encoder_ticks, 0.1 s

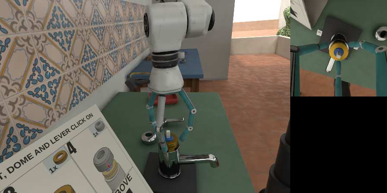R joints 90 17 -115 106 82 -67 -150, 496 33 124, 0 0 -100, -50 -87 0, 60, tips 0 -36 199, 32 18 199, -32 18 200. Torso joints 490. Base. Camera 596 433 426, -11 -92 -39, -98 15 -8
3067,2245,745,3252,2986,1288,341,60,0,-36,199,32,18,199,-32,18,200,490,0,0,2048

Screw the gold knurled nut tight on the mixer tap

3067,2245,745,3251,2986,1288,341,59,0,-35,199,31,18,199,-30,17,200,490,0,0,2048
